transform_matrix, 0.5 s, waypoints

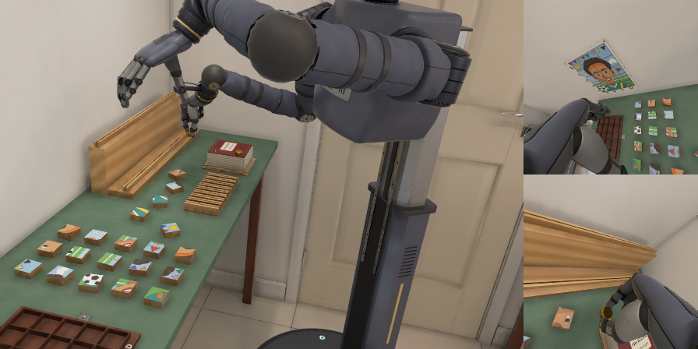R 326 -508 927, 1 0 -100, 27 -96 0, 8, tips 16 30 124, 15 62 126, 7 45 63, -10 43 56, -22 42 50. L 508 -32 1182, 0 0 -100, -100 0 0, 96, tips 15 12 123, 21 -106 124, 4 -106 125, -13 -107 122, -28 -104 102. Base. Camera 659 908 1470, -35 -84 -42, -93 35 8
right matrix: 0.964 0.267 0.010 0.326 0.267 -0.964 0.004 -0.508 0.011 -0.002 -1.000 0.927; gripper: 0.008; thumb: 0.016 0.030 0.124; index: 0.015 0.062 0.126; middle: 0.007 0.045 0.063; ring: -0.010 0.043 0.056; little: -0.022 0.042 0.050
left matrix: 0.000 -1.000 -0.001 0.508 -1.000 0.000 0.002 -0.032 -0.002 0.001 -1.000 1.182; gripper: 0.096; thumb: 0.015 0.012 0.123; index: 0.021 -0.106 0.124; middle: 0.004 -0.106 0.125; ring: -0.013 -0.107 0.122; little: -0.028 -0.104 0.102
base: 0.000 0.000 0.000

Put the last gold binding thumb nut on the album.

right matrix: 0.964 0.267 0.009 0.326 0.267 -0.964 0.003 -0.507 0.010 -0.001 -1.000 0.928; gripper: 0.000; thumb: 0.016 0.042 0.120; index: 0.017 0.051 0.122; little: -0.021 0.042 0.050
left matrix: 0.000 -1.000 0.000 0.508 -1.000 0.000 0.000 -0.030 0.000 0.000 -1.000 1.182
base: 0.000 0.000 -0.099
